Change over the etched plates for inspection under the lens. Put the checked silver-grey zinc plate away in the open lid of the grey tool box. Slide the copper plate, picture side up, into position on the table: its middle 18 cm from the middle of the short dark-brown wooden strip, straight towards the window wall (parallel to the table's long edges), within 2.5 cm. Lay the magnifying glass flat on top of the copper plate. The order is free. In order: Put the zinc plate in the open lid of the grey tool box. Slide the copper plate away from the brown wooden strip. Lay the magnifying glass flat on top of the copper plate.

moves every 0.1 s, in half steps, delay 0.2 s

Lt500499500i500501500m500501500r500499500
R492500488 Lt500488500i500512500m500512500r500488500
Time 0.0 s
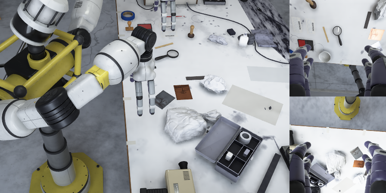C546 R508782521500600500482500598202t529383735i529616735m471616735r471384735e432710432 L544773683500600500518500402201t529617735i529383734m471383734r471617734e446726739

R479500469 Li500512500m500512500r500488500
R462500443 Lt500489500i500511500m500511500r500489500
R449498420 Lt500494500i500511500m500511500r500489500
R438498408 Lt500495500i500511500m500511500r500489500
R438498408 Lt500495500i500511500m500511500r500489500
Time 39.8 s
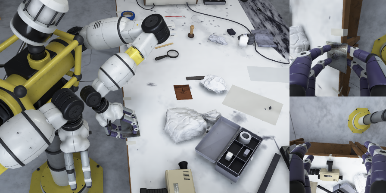C546 R444782426500600500482500598202t529383735i529616735m471616735r471384735e354727355 L490849518553585506416553490047t529538735i529465735m471465735r471536735e525728586

L500478500i500505500m500505500r500495500
L502476500i500505500m500505500r500501500
L504476500i500505500m500505500r500501500
L506476500i500505500m500505500r500502500
L506478502i500505500m500505500
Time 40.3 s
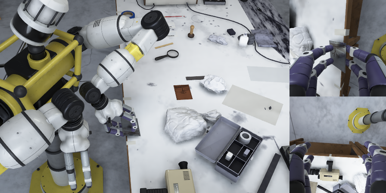C546 R444782426500600500482500598202t529383735i529616735m471616735r471384735e354727355 L490843518553585506416553491039t529537735i529472735m471472735r471532735e524725589

L508478502i500505500m500505500
L510478502i500505500m500505500
L510480500i500505500m500505500
L508484500i500505500m500505500
L504490500i500505500m500505500
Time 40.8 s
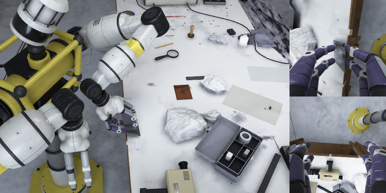C546 R444782426500600500482500598202t529383735i529616735m471616735r471384735e354727355 L492838519553585506416553490033t529537735i529479735m471479735r471533735e524723592

L504492500i500505500m500505500
L504492500i500505500m500506500
L504492500i500505500m500506500
L504494502t500499500i500501500m500501500r500498500
L502496500t500492497i500510495m500509495r500488496
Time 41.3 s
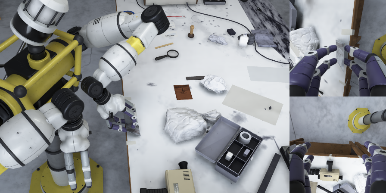C546 R444782426500600500482500598202t529383735i529616735m471616735r471384735e354727355 L493834519553585506416553490025t529537735i529487735m471487735r471533735e524722594

Lt500484495i500519490m500519490r500477492
Lt500480493i500527486m500526486r500470488
L498500500i500519490m500519490r500478491
Lt500489497i500515493m500519491r500478492
hold
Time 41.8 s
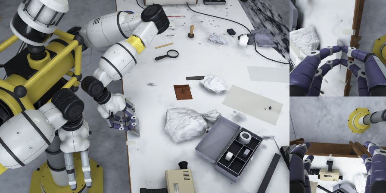C546 R444782426500600500482500598202t529383735i529616735m471616735r471384735e354727355 L493834519553585506416553490000t529524731i529502728m471499729r471521731e524721595

hold
Lm500519490r500478491
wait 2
L500488500e494486504
L502474500
L504462498
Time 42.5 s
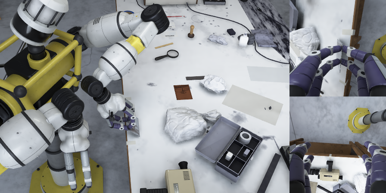C546 R444782426500600500482500598202t529383735i529616735m471616735r471384735e354727355 L493834519553585506416553490000t529523731i529502728m471499730r471521732e524721595

L508460498
L514460495
L516464495
L510478498
hold
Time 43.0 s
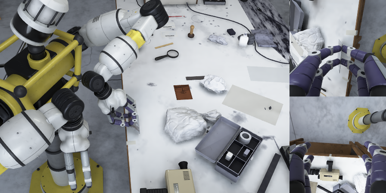C546 R444782426500600500482500598202t529383735i529616735m471616735r471384735e354727355 L496823518552585506415553490000t529523731i529502729m471499730r471520732e523716600

L500500500
hold
hold
L516486495500504498500
L536470489500510500500
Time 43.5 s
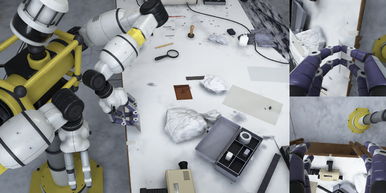C546 R444782426500600500482500598202t529383735i529616735m471616735r471384735e354727355 L496822518553585506416553490000t529523731i529502729m471499730r471520732e522716600

L557452482500514500500
L571440479500516500500e507490564
L579434475498518498500e505492566
L583434473498520498500e507496564
L585444473498522498500e508504558
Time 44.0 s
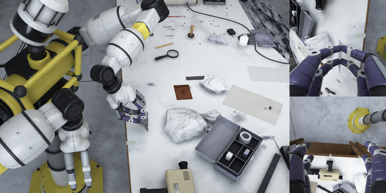C546 R444782426500600500482500598202t529383735i529616735m471616735r471384735e354727355 L511810513553585500415553501000t529523731i529502729m471499730r471520732e524714613

L591448472498522496500
L595460470498522496500
L597470468498524496500
L601482468498526496500e514526541
L601490470496526494500e514528537
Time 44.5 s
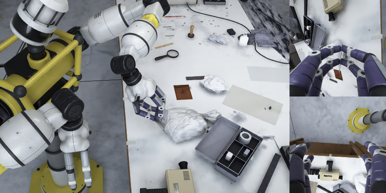C546 R444782426500600500482500598202t529383735i529616735m471616735r471384735e354727355 L532799506551585491416552517000t529523731i529502729m471499730r471520732e526717624

L603494468496526494500e515534533
L603498468496526496500e517538527
L603500468496524496500e515536523
L603500468496524496500e515536517
L599502468496524496500e514536509
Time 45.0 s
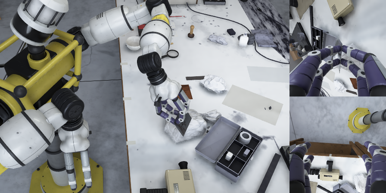C546 R444782426500600500482500598202t529383735i529616735m471616735r471384735e354727355 L559797497548586479422552535000t529523731i529502729m471499730r471520732e530725631

L601508468498522498500e516538499
L595518468498518500500e514532487
L589528468500514502500e513534473
L583536471504510504500e512534459
L573542473506506506500e510534450
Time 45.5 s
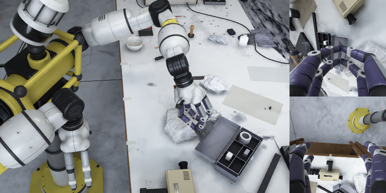C546 R444782426500600500482500598202t529383735i529616735m471616735r471384735e354727355 L586800488540587471429549551000t529523731i529502729m471499730r471520732e534735628

L561540478504502506500e506524454
L545532482502500504500e504522462
L526516489
L508506494500500496500
L498500498
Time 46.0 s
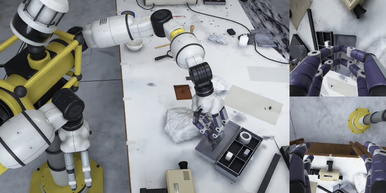C546 R444782426500600500482500598202t529383735i529616735m471616735r471384735e354727355 L600809483532591474428541556000t529523731i529502729m471499730r471520732e536742616

hold
hold
hold
L500514498
L502528498
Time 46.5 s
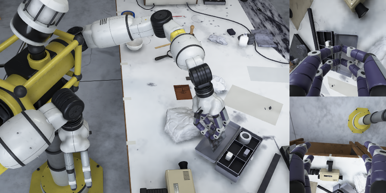C546 R444782426500600500482500598202t529383735i529616735m471616735r471384735e354727355 L600809483534591474428542556000t529523731i529502729m471499730r471520732e536742617

L504540498i500514493m500520489
L506540496
L502532498
L500526498
L500522500
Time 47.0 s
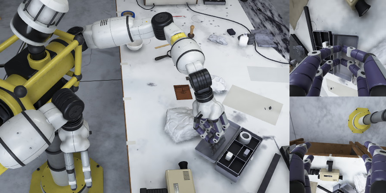C546 R444782426500600500482500598202t529383735i529616735m471616735r471384735e354727355 L601818482533591474428542556000t529523732i529502729m471499730r471520732e537746616

L500520500
hold
hold
hold
hold
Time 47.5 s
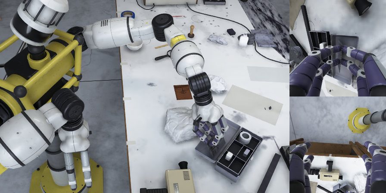C546 R444782426500600500482500598202t529383735i529616735m471616735r471384735e354727355 L601821482533591474428543555000t529523732i529502729m471499730r471520732e538748617

L500502500t500495498i500507497m500510495r500488496
Lt500500501i500501500m500501500r500499500
Lt500502500i500498500m500498500r500502500
Lt500504500i500496500m500496500r500504500
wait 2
Lt500498500r500500499
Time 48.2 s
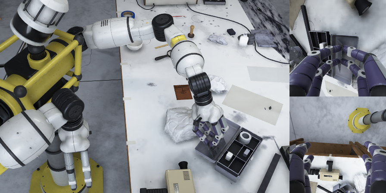C546 R444782426500600500482500598202t529383735i529616735m471616735r471384735e354727355 L601822482533591474428542555002t529527732i529499729m471497730r471524733e538748617

Lt500495500
hold
hold
L502504500
L504510498502500502500t500500499
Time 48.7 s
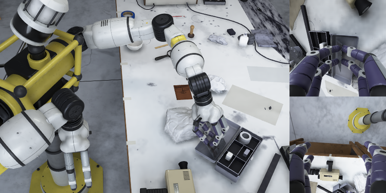C546 R444782426500600500482500598202t529383735i529616735m471616735r471384735e354727355 L601822482534591474428542556001t529524732i529498729m471495730r471525732e538748617

L506518496504500504500
L506520494504500506500
L504520496504500506500
L500516500504500506500t500499500
L494512504504500506500
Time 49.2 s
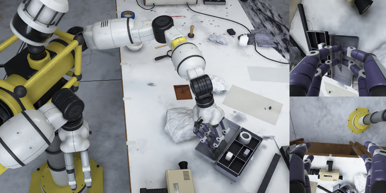C546 R444782426500600500482500598202t529383735i529616735m471616735r471384735e354727355 L602825481530592476427539556001t529524731i529498729m471495730r471525732e538750612

L488508508504500506500
L484504513506500506500
L484500513506500506500t500498499
L484498511506500508500
L484502513506500508500
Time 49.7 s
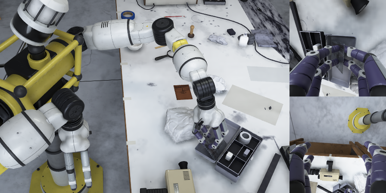C546 R444782426500600500482500598202t529383735i529616735m471616735r471384735e354727355 L599828483526595480425532558002t529525732i529497729m471495730r471525732e538750611

L484502513506500508500t500497499
L486502513506500508500
L490492508i500502499r500499500
L496472504t500496499i500503499
L496446502e492468490
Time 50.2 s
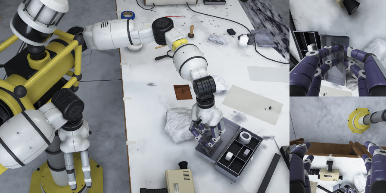C546 R444782426500600500482500598202t529383735i529616735m471616735r471384735e354727355 L595828486520596483424526559003t529525732i529496730m471495731r471525732e538750611

L492424504502500502500t500497499r500497500e488458492
L482414511i500502499r500497500
L473414521r500497500
L471424523t500499499
L475442521t500501501i500488502m500489501r500501501
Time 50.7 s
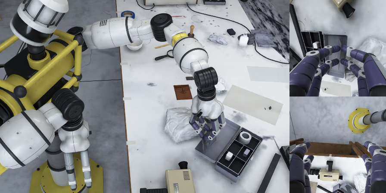C546 R444782426500600500482500598202t529383735i529616735m471616735r471384735e354727355 L593814488519597484424525560000t529522731i529497729m471495731r471523732e536743611

L484464513t500503502i500479504m500481503r500504502
L494488506t500504503i500478505m500481503
Lt500504503i500485504m500487503r500504502
hold
Li500497501
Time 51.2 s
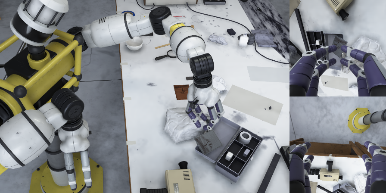C546 R444782426500600500482500598202t529383735i529616735m471616735r471384735e354727355 L588800492520597484424525560018t529524733i529481732m471479733r471524733e534737616

Li500498500
L498502498t500505500i500493500m500494500r500506500
L496518492500500502500t500517500i500482500m500482500r500518500
L491538482500500506500t500522500i500478500m500477500r500523500
L487560474500500508500r500518500
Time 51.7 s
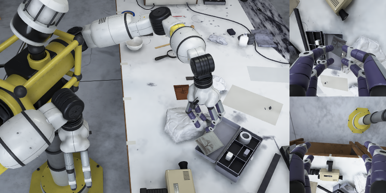C546 R444782426500600500482500598202t529383735i529616735m471616735r471384735e354727355 L587802492518597485423524560039t529533735i529468734m471468734r471532734e535737615

L485572469498500510500
L485572471498500508500m500497500e507532480
L487566474498500508500e505528484
L491556482
L496548490
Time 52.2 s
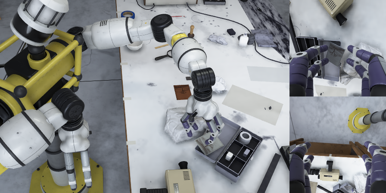C546 R444782426500600500482500598202t529383735i529616735m471616735r471384735e354727355 L583818485511598485422518560073t529549735i529451734m471450734r471550735e536745609

L498536498498500500500
L498530500
L500528500
L502526500
L502516500
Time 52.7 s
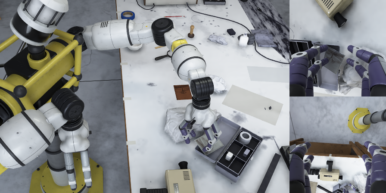C546 R444782426500600500482500598202t529383735i529616735m471616735r471384735e354727355 L582828483510598484421517559073t529549735i529451734m471450734r471550735e537750608

hold
hold
hold
hold
L506500496
L514500489
